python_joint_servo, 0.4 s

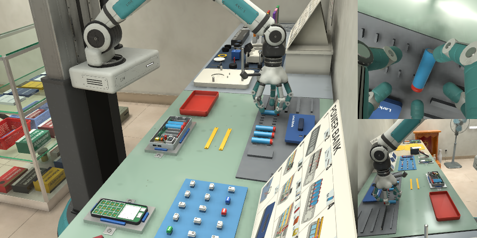R joints -16 46 84 -6 51 -44, 660 147 804, 2 -8 -100, 44 89 -7, 68, tips 0 -42 147, 41 -13 147, 25 34 146, -25 34 146, -40 -13 147. Torso joints 597. Base. Camera 972 -1015 1343, -46 77 -44, 87 48 -7
arm.servo_j([-0.273, 0.800, 1.460, -0.108, 0.890, -0.771])
arm.gripper.move(0.068)
arm.move_thumb(0.000, -0.042, 0.147)
arm.move_index(0.041, -0.013, 0.147)
arm.move_middle(0.025, 0.034, 0.146)
arm.move_ring(-0.025, 0.034, 0.146)
arm.move_little(-0.040, -0.013, 0.147)
torso.move(0.597)
base.move(0.000, 0.000, 0.000)

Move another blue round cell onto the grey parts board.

arm.servo_j([-0.262, 0.726, 1.530, -0.108, 0.893, -0.783])
arm.gripper.move(0.061)
arm.move_thumb(0.000, -0.037, 0.146)
arm.move_index(0.035, -0.011, 0.146)
arm.move_middle(0.022, 0.030, 0.146)
arm.move_ring(-0.021, 0.030, 0.146)
arm.move_little(-0.035, -0.011, 0.146)
